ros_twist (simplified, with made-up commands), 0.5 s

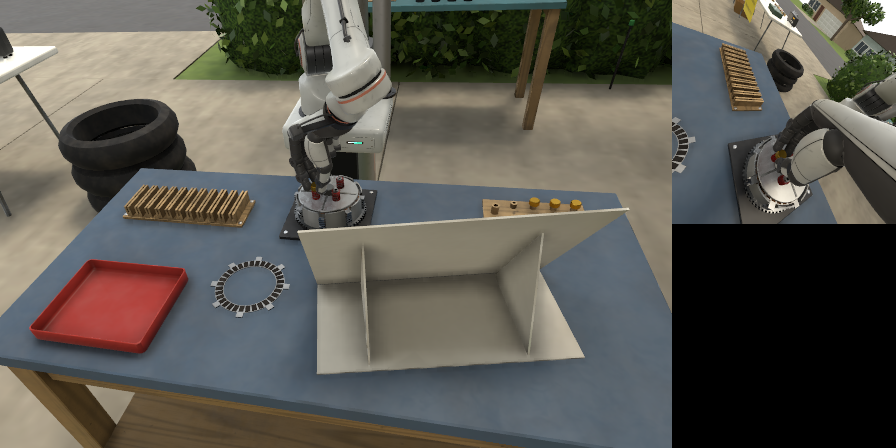R 553 87 103, -1 -1 -100, -70 -71 1, 8, tips 17 52 175, 34 80 177, 8 83 177, -14 61 80, -31 60 73. Base. Camera 1304 316 636, -75 -19 -64, -19 98 -7

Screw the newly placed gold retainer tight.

twist: {linear: {x: 0.005, y: 0.000, z: -0.001}, angular: {x: -0.01, y: -0.01, z: 0.00}}
gripper: {position: 0.000}
thumb: {thumb_x: -0.005, thumb_y: -0.004, thumb_z: 0.003}
index: {index_x: 0.000, index_y: 0.000, index_z: 0.000}
middle: {middle_x: 0.001, middle_y: -0.003, middle_z: -0.002}
ring: {ring_x: 0.000, ring_y: 0.000, ring_z: 0.000}
little: {little_x: 0.000, little_y: 0.000, little_z: 0.000}
cmd_vel: {linear: {x: 0.000, y: 0.000}, angular: {z: 0.000}}
